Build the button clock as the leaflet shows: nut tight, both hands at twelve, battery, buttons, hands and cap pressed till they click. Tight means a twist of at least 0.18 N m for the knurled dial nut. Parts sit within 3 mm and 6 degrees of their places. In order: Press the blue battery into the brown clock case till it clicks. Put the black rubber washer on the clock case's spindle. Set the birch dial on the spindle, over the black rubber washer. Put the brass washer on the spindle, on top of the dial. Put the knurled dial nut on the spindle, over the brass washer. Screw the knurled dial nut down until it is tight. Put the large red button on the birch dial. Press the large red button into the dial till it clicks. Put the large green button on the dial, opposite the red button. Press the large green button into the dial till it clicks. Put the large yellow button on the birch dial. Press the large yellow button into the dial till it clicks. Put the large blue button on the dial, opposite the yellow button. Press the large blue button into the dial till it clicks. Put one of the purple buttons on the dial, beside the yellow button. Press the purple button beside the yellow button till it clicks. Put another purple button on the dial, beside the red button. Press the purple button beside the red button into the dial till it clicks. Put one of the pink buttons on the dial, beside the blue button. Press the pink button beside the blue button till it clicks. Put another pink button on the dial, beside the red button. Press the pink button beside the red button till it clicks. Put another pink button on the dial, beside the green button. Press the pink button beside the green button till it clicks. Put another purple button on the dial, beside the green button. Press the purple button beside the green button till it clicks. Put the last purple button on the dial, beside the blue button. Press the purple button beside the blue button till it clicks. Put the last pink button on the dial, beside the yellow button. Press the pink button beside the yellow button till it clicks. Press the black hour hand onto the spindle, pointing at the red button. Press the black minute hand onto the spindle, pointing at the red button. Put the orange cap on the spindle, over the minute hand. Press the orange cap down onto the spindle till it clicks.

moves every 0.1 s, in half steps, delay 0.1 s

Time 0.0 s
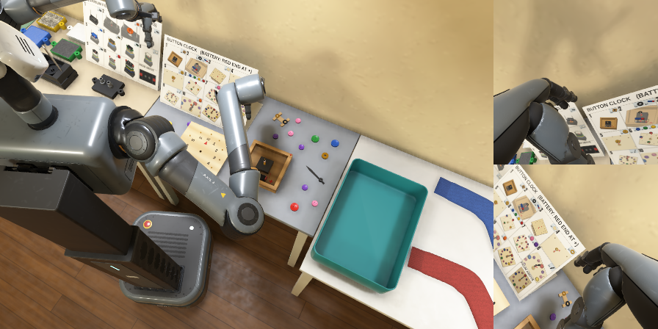C563 R493738433501600500509500600096t517487622i529606624m506607625r482607621e487702321 L411714492500600500490500400096t517513622i529394623m506393625r482393621e319667455

hold
B500500502
B498500509
B497500518
B495500528
R497498500 L496498499 B494500536
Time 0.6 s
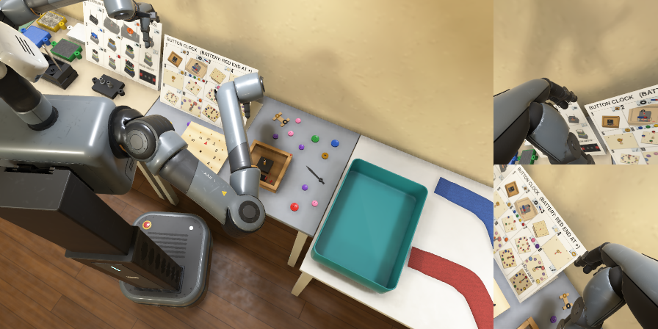C563 R491738435500600500507500600096t517487622i529606624m506607625r482607621e488702323 L408715492500600500493500400096t517513622i529394623m506393625r482393621e317667453

B493500544
R497500500 L497500500 B491500551
B490499558
L499500499 B489499564
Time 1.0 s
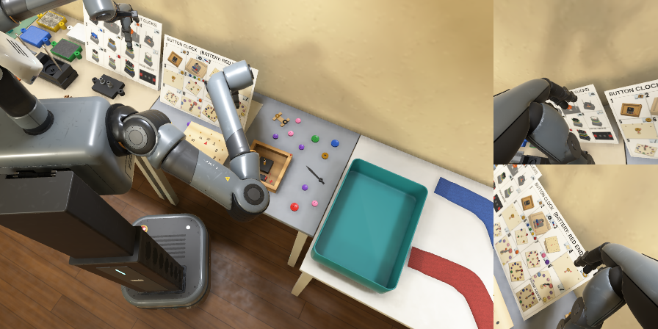C563 R478738448501600500492500600096t517487622i529606624m506607625r482607621e492702338 L386715491500600500508500400096t517513622i529394623m506393625r482393621e301667437

R497498500 B488499568
B487499573
L499498498 B487499577
B486499580
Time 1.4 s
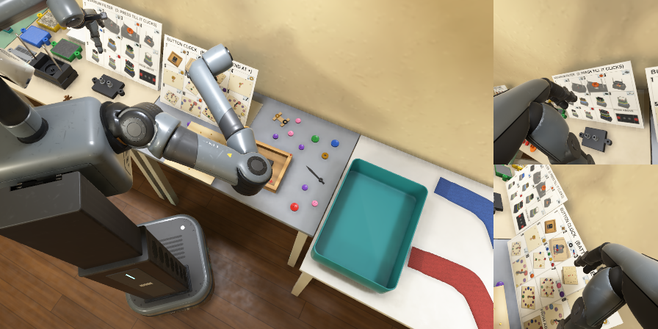C563 R455738462501600500471500596096t517487622i529606624m506607625r482607621e493702358 L357715485500600500529500404096t517513622i529394623m506393625r482393621e284667412

B486499581
L499500498 B486499583
B486499583
B486499581
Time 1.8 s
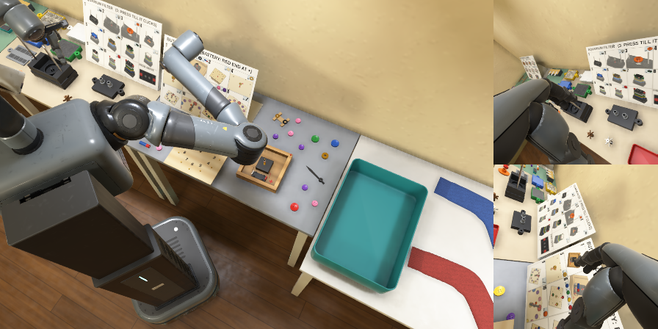C563 R427738471501600500449500586096t517487622i529606624m506607625r482607621e488702380 L326714470500600500551500414096t517513622i529394623m506393625r482393621e273667382

B486499579
B487499576
B488499572
B488499567
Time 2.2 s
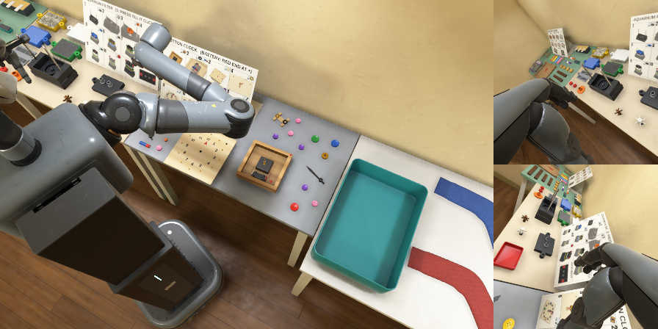C563 R398738474501600500430500571096t517487622i529606624m506607625r482607621e480702399 L300714448500600500570500428096t517513622i529394623m506393625r482393621e270667351

B489499561
R502500500 B490499554
L502500502 B492499547
L502500502 B493499540
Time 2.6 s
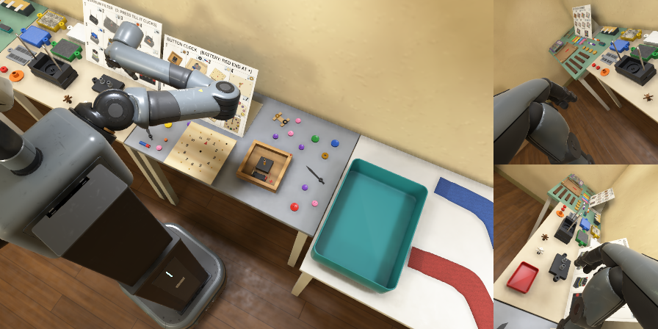C563 R377738471501600500418500558096t517487622i529606623m506607625r482607621e471702412 L285714429500600500582500442096t517513622i529394623m506393625r482393621e272667329

L502500502 B495499532
R502500502 L502500502 B496499524
B497499515
R504500501 L502500502
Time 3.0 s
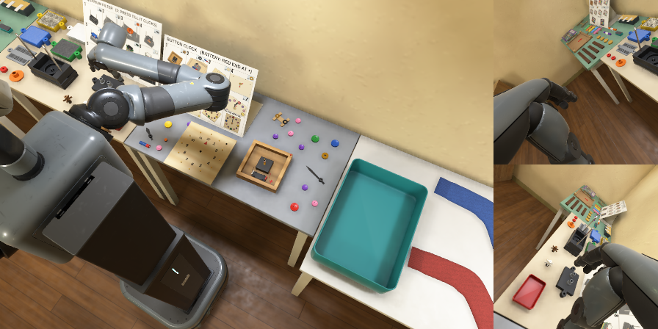C563 R366737468501600500413500550096t517487622i529606623m506607625r482607621e466702417 L278715418500600500586500450096t517513622i529394623m506393625r482393621e274667319

B495499499
B486500494
B474500489
B463500483
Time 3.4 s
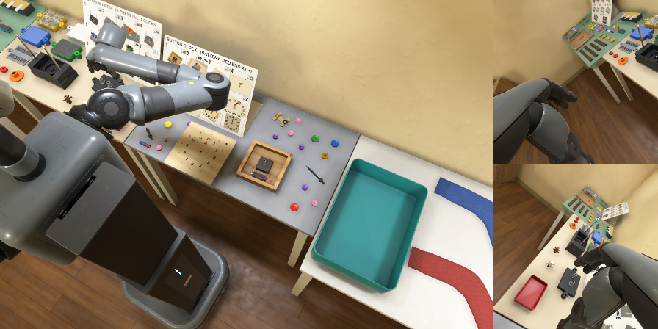C563 R369738467501600500413501550096t517487622i529606623m506607625r482607621e472702413 L281715417500600499587499450096t517513622i529394623m506393625r482393621e279667317

R509496494 B453501479
R509496496 B446501475
L506496499 B440501475
B436502474
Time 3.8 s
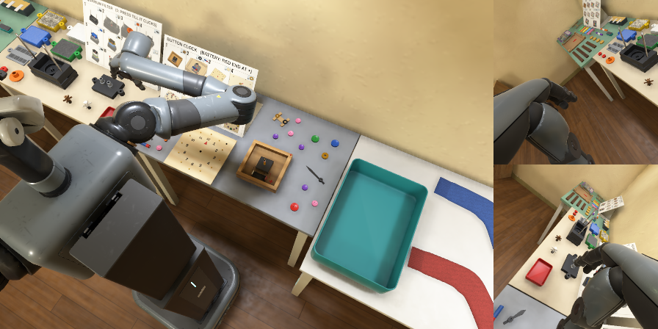C563 R392738458501600500416500554096t517487622i529606623m506607625r482607621e489702401 L302715412500600500584500446096t517513622i529394623m506393625r482393621e293667314

R500500498e502492500 B434502473
B435502474
B437502476
B441502477
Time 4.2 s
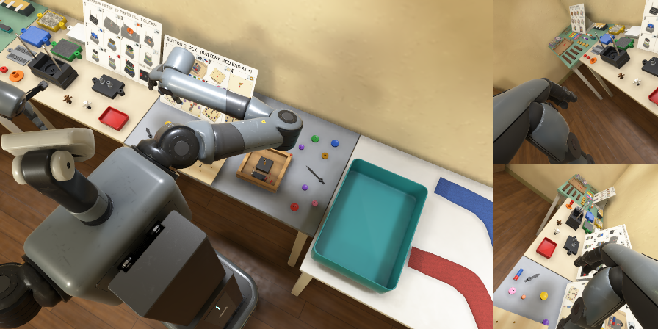C563 R426738443501600500420500560096t517487622i529606623m506607625r482607621e518701378 L332714403500600500580500440096t517513622i529394623m506393625r482393621e316667306

B447502481
R494500502e496508502 L494502500 B456501485
B465501489
B475501493
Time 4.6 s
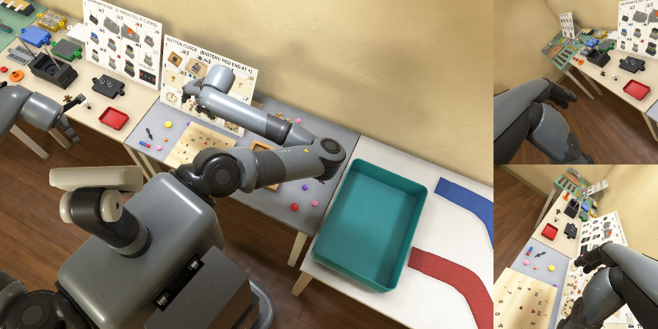C563 R455737426500600501424500565096t517487622i529606623m506607625r482607621e544702355 L359714393499600500576500435096t517513622i529394623m506393625r482393621e337667297

B487501496
B496501498
B501501495
B501501486
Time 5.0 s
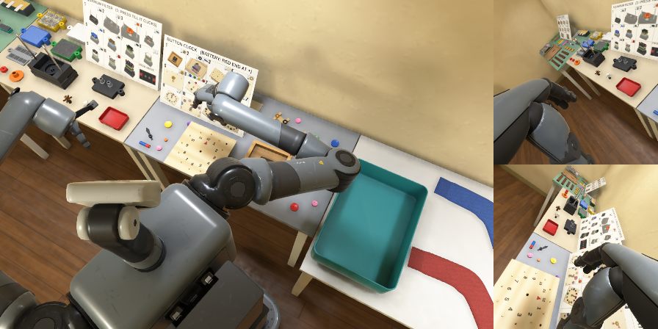C563 R460737423500600501425500566096t517487622i529606623m506607625r482607621e547702352 L364714391500600500575500433096t517513622i529394623m506393625r482393621e340667296

B501501476
R506500498e504490500 L508498498 B501501468
R508500498e504488500 B502501461
R504500500e504492498 L504498502 B502501455
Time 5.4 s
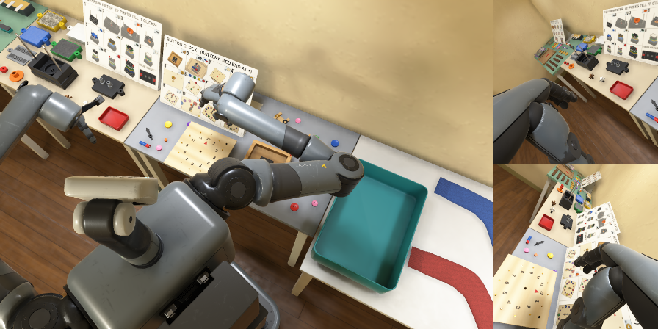C563 R470738423501600500430500572096t517487622i529606623m506607625r482607621e553701344 L372714398500600500569500428096t517513622i529394623m506393625r482393621e341667307

Re502496500 B502501448
B502501443
B503500437
R503500497 L504498499 B503500432
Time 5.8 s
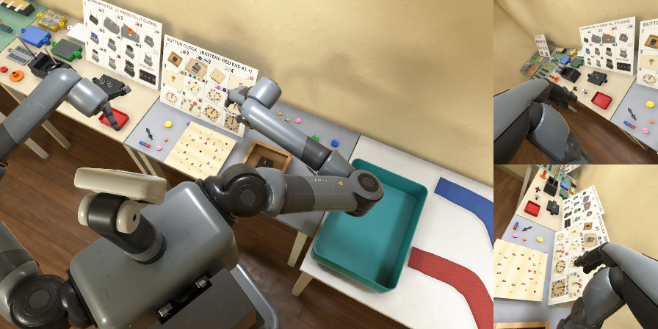C563 R491738419501600500443500582096t517487622i529606623m506607625r482607621e561700327 L390715411500600500557500418096t517513622i529394623m506393625r482393621e346667326

Re503490497 B503500428
R502500499 B503500424
B503500420
B504500417
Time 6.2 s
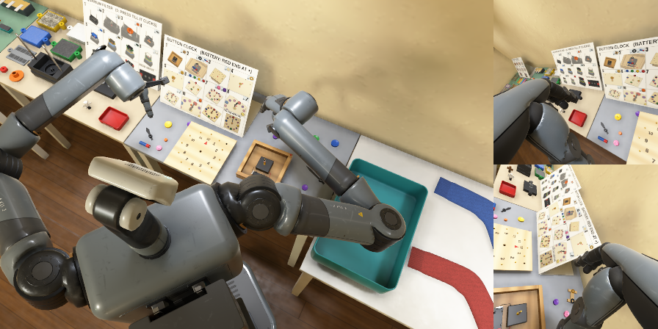C563 R520738409501600500462500592096t517487622i529606623m506607625r482607621e568699303 L420714423500600500538500407096t517513622i529394623m506393625r482393621e358667351

B504500417
B504500416
B503500415
B503500415
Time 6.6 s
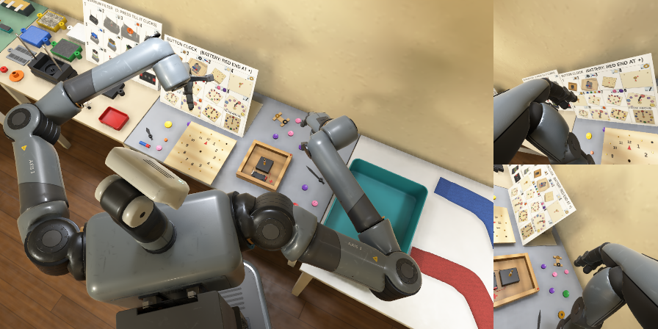C563 R544738393501600500483500598096t517487622i529606623m506607625r482607621e569699282 L450714428500600500517500401096t517513622i529394623m506393625r482393621e371667368

B504500416
B504501419
B503501422
B503501425
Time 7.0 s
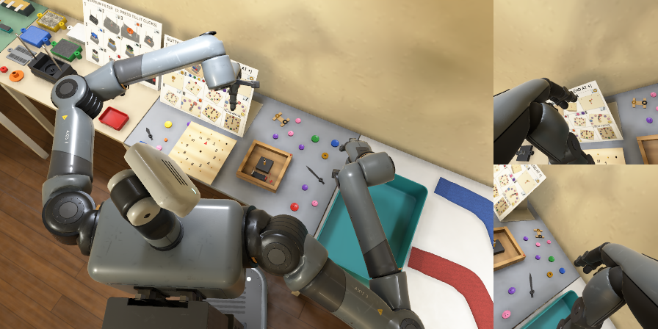C563 R570738365501600500511500599096t517487622i529606623m506607625r482607621e562699249 L489714425500600500489500401096t517513622i529394623m506393625r482393621e399667391

B504501430
B503501434
B503501439
B503501445
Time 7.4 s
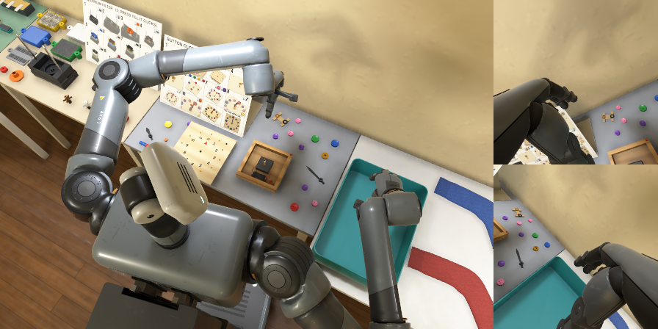C563 R583738340500600500531500595096t517487622i529606623m506607625r482607621e552699229 L516714416500600500469500405096t517513622i529394623m506393625r482393621e421667400

B502501453
L497500501 B502501460
R497498501e499510504 B502501468
Re499512504 B502501475
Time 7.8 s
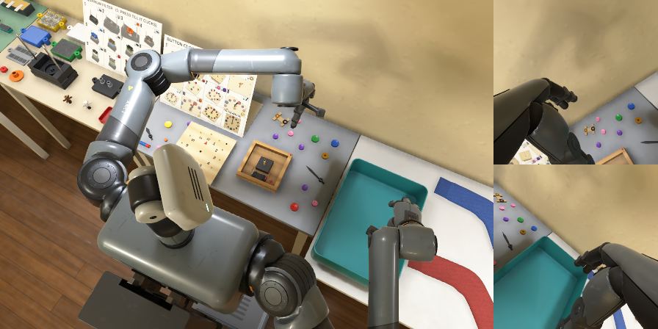C563 R589738322500600500544500590096t517487622i529606623m506607625r482607621e544700218 L533714406500600500456500410096t517513622i529394623m506393625r482393621e435667404

B501501482
R499500504e501514506 L497500503 B501501490
hold
hold
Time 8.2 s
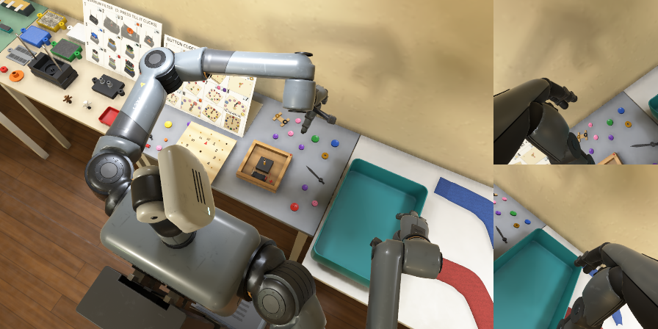C563 R591738317500600500548500588096t517487622i529606623m506607625r482607621e541702216 L538714403500600500452500412096t517513622i529394623m506393625r482393621e440667405

B500500500
E512497
E537491
E570484
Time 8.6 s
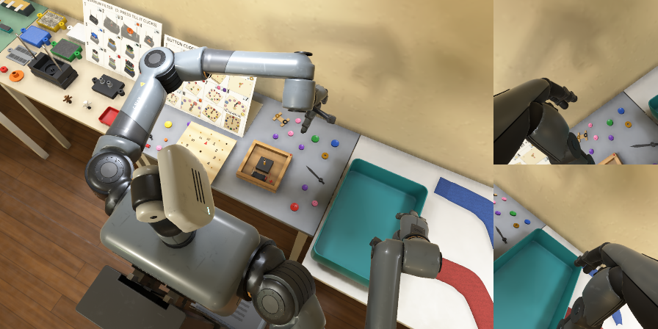C563 R591738317500600500548500588096t517487622i529606623m506607625r482607621e541702216 L538714403500600500452500412096t517513622i529394623m506393625r482393621e440667405

E602477
E627471
E641468
E642468
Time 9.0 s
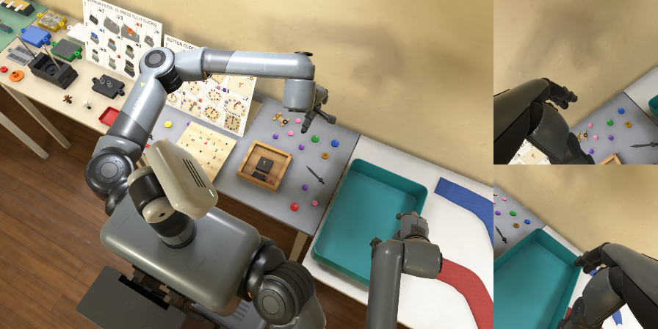C563 R591738317500600500548500588096t517487622i529606623m506607625r482607621e541702216 L538714403500600500452500412096t517513622i529394623m506393625r482393621e440667405

E630470
E605476
E571483
hold
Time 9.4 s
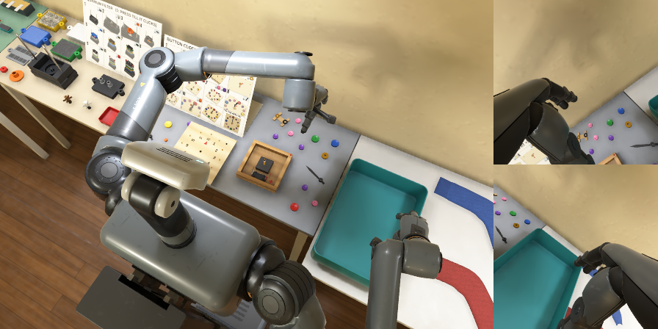C563 R591738317500600500548500588096t517487622i529606623m506607625r482607621e541702216 L538714403500600500452500412096t517513622i529394623m506393625r482393621e440667405

hold
hold
hold
hold
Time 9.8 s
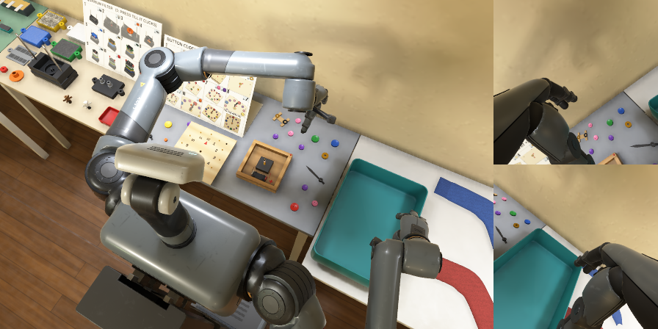C563 R591738317500600500548500588096t517487622i529606623m506607625r482607621e541702216 L538714403500600500452500412096t517513622i529394623m506393625r482393621e440667405

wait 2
Re512436484
R498500501e518412481
Re510450491
hold
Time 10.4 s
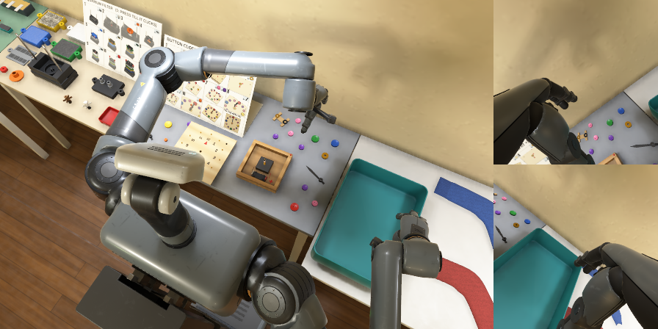C563 R591738317501600499548500588096t517487622i529606623m506607625r482607621e543690214 L538714403500600500452500412096t517513622i529394623m506393625r482393621e440667405

hold
Re502492499
hold
hold
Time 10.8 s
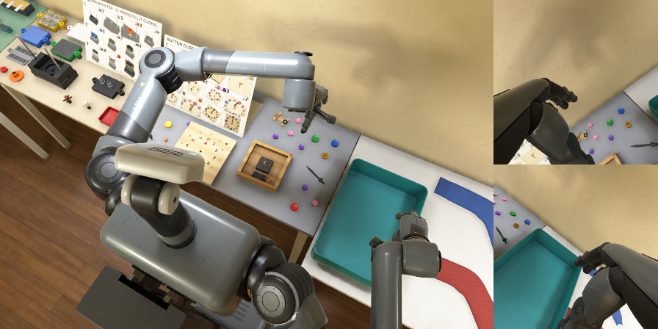C563 R591738317501600499548500588096t517487622i529606623m506607625r482607621e544689213 L538714403500600500452500412096t517513622i529394623m506393625r482393621e440667405

Re502490499
hold
hold
Re501490498
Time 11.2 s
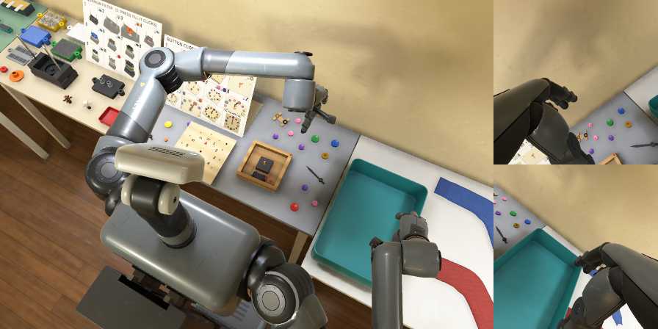C563 R591738317501600499548500588096t517487622i529606623m506607625r482607621e544688213 L538714403500600500452500412096t517513622i529394623m506393625r482393621e440667405

hold
Re501488498
hold
Re501486498
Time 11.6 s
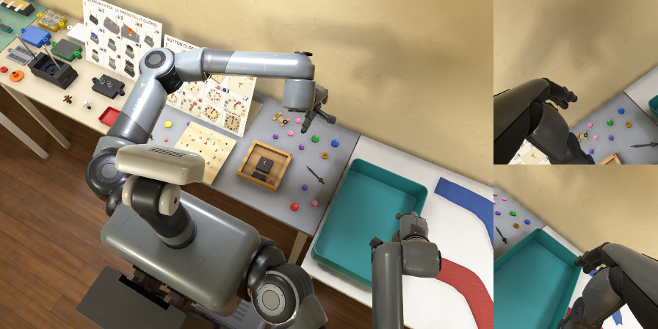C563 R591737317501600500548500588096t517487622i529606623m506607625r482607621e544686213 L538714403500600500452500412096t517513622i529394623m506393625r482393621e440667405

hold
hold
Re502490499
hold
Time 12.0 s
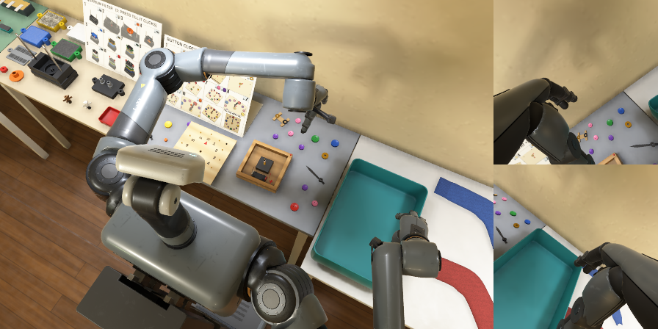C563 R591737317501600500548500588096t517487622i529606623m506607625r482607621e545683213 L538714403500600500452500412096t517513622i529394623m506393625r482393621e440667405

Re502486499
hold
Re502486499
hold
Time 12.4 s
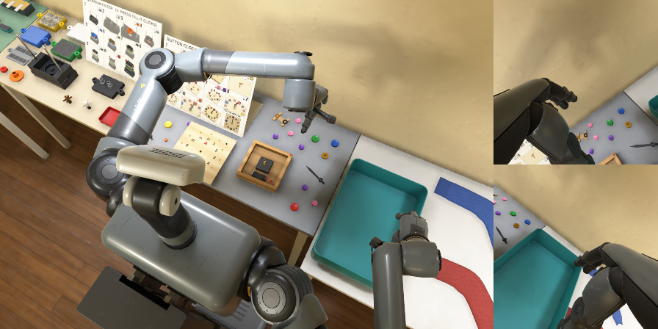C563 R591737317501600500548500588096t517487622i529606623m506607625r482607621e545681213 L538714403500600500452500412096t517513622i529394623m506393625r482393621e440668405

hold
hold
R500502500501500502500
hold
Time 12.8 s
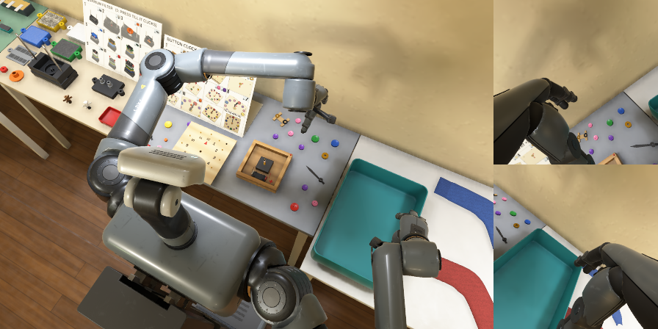C563 R591737317501600499548500588096t517487622i529606623m506607625r482607621e545680213 L538714403500600500452500412096t517513622i529394623m506393625r482393621e440668405

hold
hold
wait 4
Re500506500
hold
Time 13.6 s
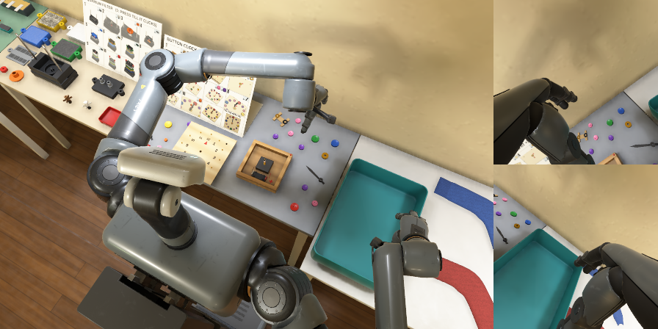C563 R591738317500600500548500588096t517487622i529606623m506607625r482607621e546681213 L538714403500600500452500412096t517513622i529394623m506393625r482393621e440669405

hold
hold
R500500500
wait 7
L501502496498500499500
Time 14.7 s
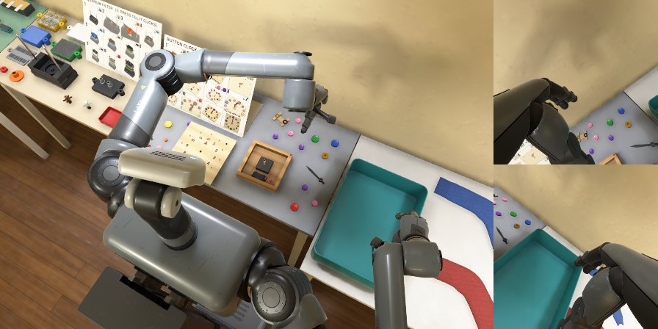C563 R591738317500600500548500588096t517487622i529606623m506607625r482607621e546681213 L538714403500600500452500412096t517513622i529394623m506393625r482393621e440669405

L500508485491500496500
L503516472482500494500
L506522459471500491500
L506524445461498485500e485528506
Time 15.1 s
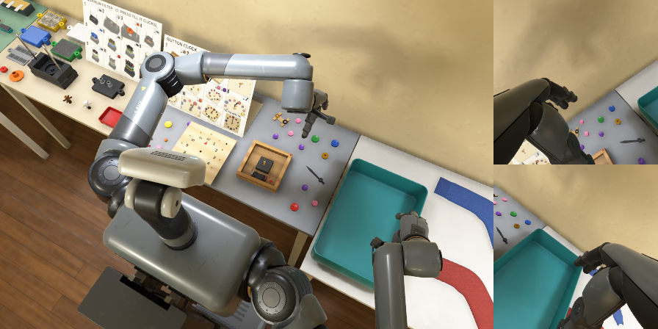C563 R591738317500600500548500588096t517487622i529606623m506607625r482607621e546681213 L539718397504599487452490413096t517513622i529394623m506393625r482393621e439673406

L504522431452496482500e479534508
L505514418441494480500e481548505
Re499500498 L508502411430490479500e478556504
L507488409422484477500e472558503
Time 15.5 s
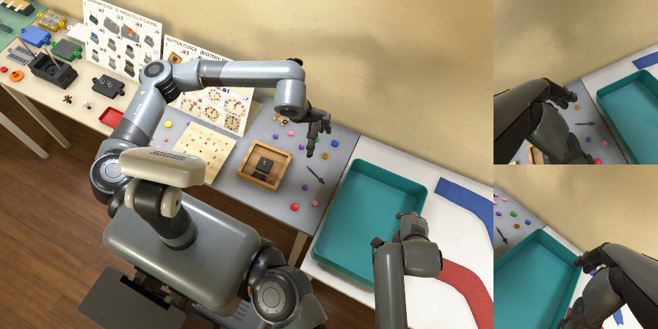C563 R591738317500600500548500588096t517487622i529606623m506607625r482607621e546681213 L541720378519583448453461421096t517513622i529394623m506393625r482393621e434682407

L506466412413480477500e465566501
L504440422403474478500e462572496
L504420443393468479500e456576491
L501402471383464481500e451578486
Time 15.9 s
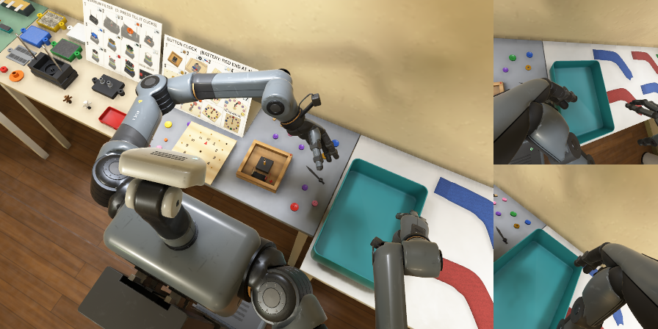C563 R591738317500600500548500588096t517487622i529606623m506607625r482607621e545681213 L544706360543526414455423454096t517513622i529394623m506393625r482393621e427697406

L496390509378460485500e449580480
L491388552369456489500e445580473
L481398594364456495500e441580466
L469422634359456498500e439578458
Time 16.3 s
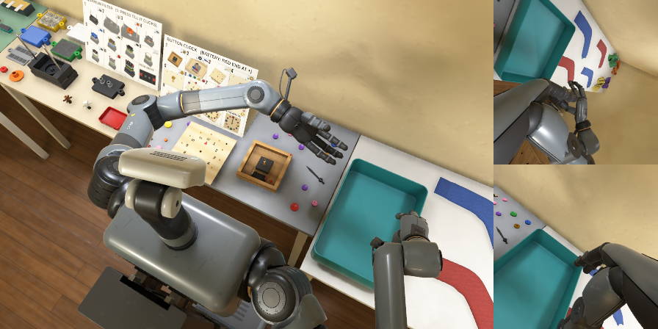C563 R591738317500600500548500588096t517487622i529606623m506607625r482607621e545682213 L543683367565457438454412513096t517513622i529394623m506393625r482393621e418709403

L457456665354456501500e435576451
L445500682352458502500e436570445
L431546686352460504500e434566439
L418590677352464504500e437560432
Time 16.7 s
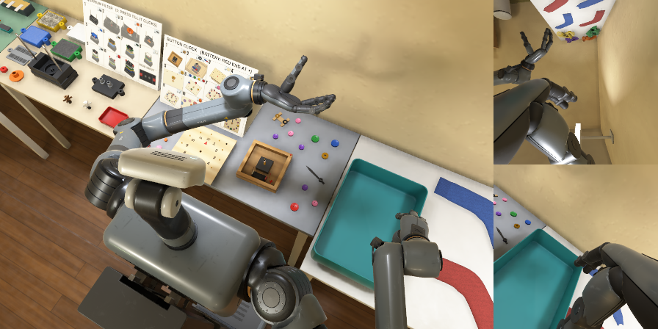C563 R591738317500600500548500588096t517487622i529606623m506607625r482607621e545681213 L533676406573437527441461570096t517513622i529394623m506393625r482393621e404723394

L408628654352466504500
L402658623356468503500
R500500500 L393680590358466504500e441538425
L387692559361464506500e443530424
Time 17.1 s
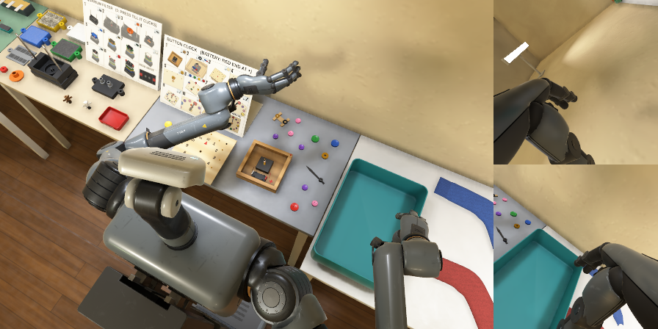C563 R591738317500600500548500588096t517487622i529606623m506607625r482607621e546681213 L513708439560505580424535555096t517513622i529394623m506393625r482393621e390733380

L385692526368462508500e449520431
L388674505383460512500e458512441
L395642495403462515500e467506455
L401614493420462517500
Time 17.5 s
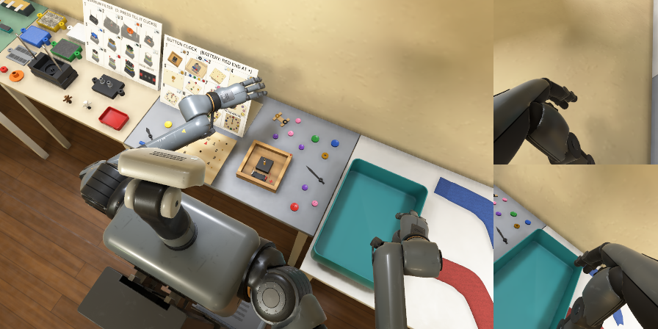C563 R591738317500600500548500588096t517487622i529606623m506607625r482607621e546681213 L488749443537575555415551488096t517513622i529394623m506393625r482393621e379737366

L408590495435462519500
L417570497447466520500
L423554498458468519500
L432542499466472519500
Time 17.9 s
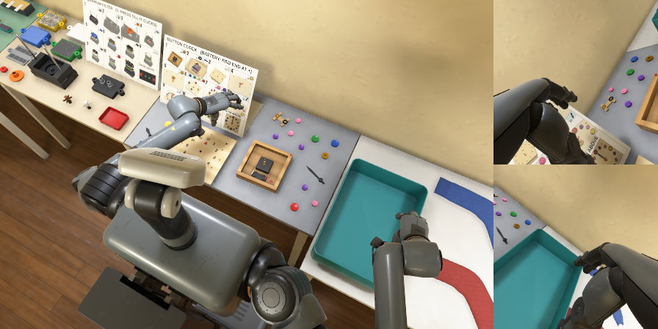C563 R591738317500600500548500588096t517487622i529606623m506607625r482607621e546681213 L465770440513598518420521444096t517513622i529394623m506393625r482393621e374737360

L444530498474476517500
L456520499479480514500
L465516499484484510500e501502498
L477510498491490506500
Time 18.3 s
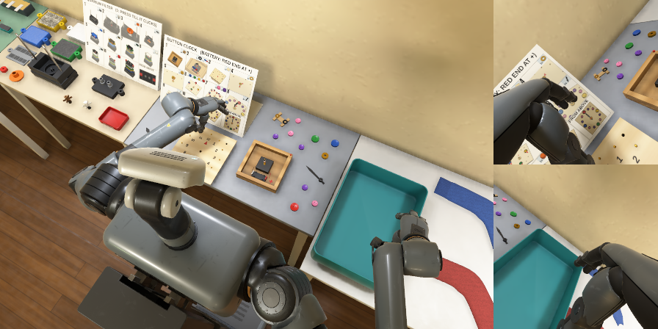C563 R591738317500600500548500588096t517487622i529606623m506607625r482607621e546681213 L455775440501600502429502430096t517513622i529394623m506393625r482393621e373736360

L487504499495496503500
L496500501
hold
hold
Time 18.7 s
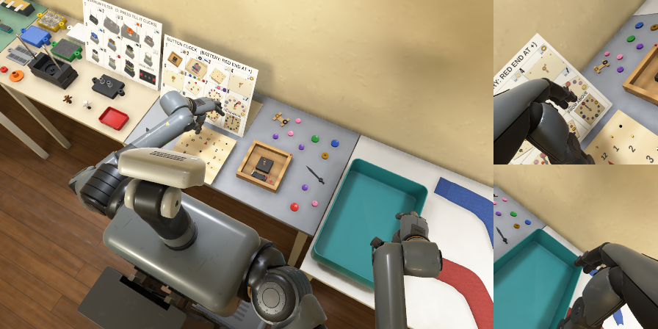C563 R591738317500600500548500588096t517487622i529606623m506607625r482607621e546681213 L453776439500600500430500428096t517513622i529394623m506393625r482393621e373736360

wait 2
Lr501513502
Lr503539495
Lr505561469
Lr504551450
